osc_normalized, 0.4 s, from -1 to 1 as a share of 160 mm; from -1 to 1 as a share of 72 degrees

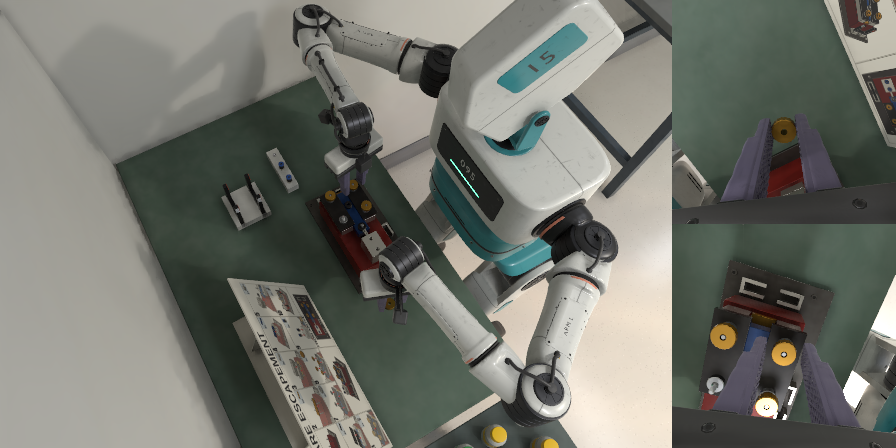R 296 -191 947, 0 0 -100, -99 -16 0, 38. L 379 116 978, 0 0 -100, 94 -34 0, 25. Base. Camera 632 372 2118, -19 -38 -91, -88 48 -1

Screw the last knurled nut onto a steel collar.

[0.020, -0.044, 0.242, 0.000, -0.001, 0.128, 0.41, -0.011, -0.093, 0.012, 0.000, 0.001, 0.045, 1.00, 0.000, 0.000, 0.000]
